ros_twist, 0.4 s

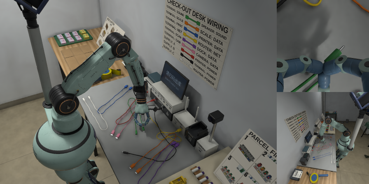R 399 -76 41, -18 -46 -87, -96 -9 25, 1, tips 0 -8 133, 7 4 130, -7 6 133. Base. Camera -78 -919 1112, 36 68 -63, 88 -47 0

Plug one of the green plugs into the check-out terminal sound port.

twist: {linear: {x: 0.000, y: 0.000, z: -0.052}, angular: {x: 0.00, y: 0.00, z: 0.00}}
gripper: {position: 0.000}
thumb: {thumb_x: 0.000, thumb_y: 0.000, thumb_z: 0.000}
index: {index_x: 0.000, index_y: 0.000, index_z: 0.000}
middle: {middle_x: 0.000, middle_y: 0.000, middle_z: 0.000}
cmd_vel: {linear: {x: 0.000, y: 0.000}, angular: {z: 0.000}}
